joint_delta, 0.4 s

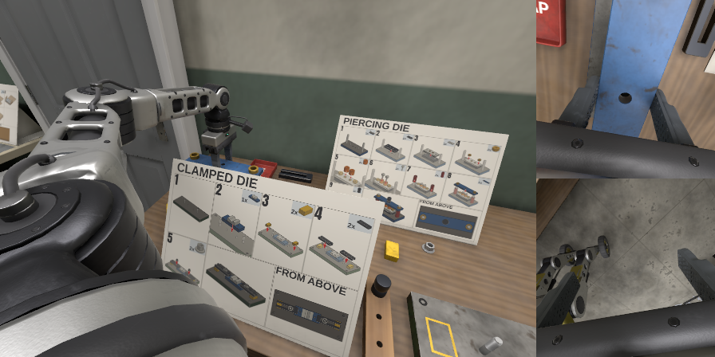R joints 101 -7 62 102 72 115 78, 305 -460 370, 0 0 -100, 0 -100 0, 110. L joints 94 82 -104 61 95 -82 -82, 365 639 132, -1 0 -100, -87 -49 1, 56. Torso joints 481. Base. Head 52 36. Camera 95 70 520, 50 64 -58, 79 -62 0

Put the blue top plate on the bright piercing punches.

R500503502499501499499500 L470496494500513535502490 B500500500 E500500
